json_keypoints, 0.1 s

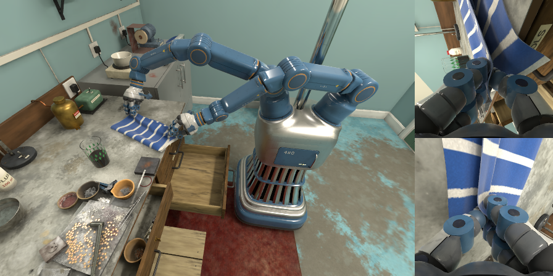R 127 -813 800, 54 -17 -82, 79 -23 57, 0, tips 0 -4 116, 17 9 120, -18 6 119. L 237 -581 795, 31 -88 -36, -12 34 -93, 0, tips 0 12 116, 17 -1 116, -17 -2 116. Camera 831 -347 1342, -72 -10 -69, -14 99 1
{"right": {"points": [61.2, -793.0, 898.3, 118.7, -810.8, 794.0, 134.4, -815.4, 805.4], "thumb": [0.0, -4.1, 115.9], "index": [17.4, 8.5, 119.8], "middle": [-18.2, 6.3, 118.8]}, "left": {"points": [199.5, -475.3, 838.3, 235.7, -577.6, 786.1, 238.1, -584.3, 804.8], "thumb": [0.0, 12.3, 115.6], "index": [17.5, -0.7, 115.9], "middle": [-17.3, -1.7, 116.5]}}

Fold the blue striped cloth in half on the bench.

{"right": {"points": [61.3, -793.0, 898.2, 118.8, -810.9, 793.9, 134.6, -815.6, 805.3], "thumb": [0.0, 4.5, 110.8], "index": [14.8, 2.3, 116.6], "middle": [-15.2, 2.4, 116.8]}, "left": {"points": [198.8, -474.6, 837.5, 235.1, -577.0, 785.6, 237.4, -583.7, 804.3], "thumb": [0.0, 9.8, 114.4], "index": [15.2, 0.7, 114.3], "middle": [-15.3, 0.4, 115.4]}}
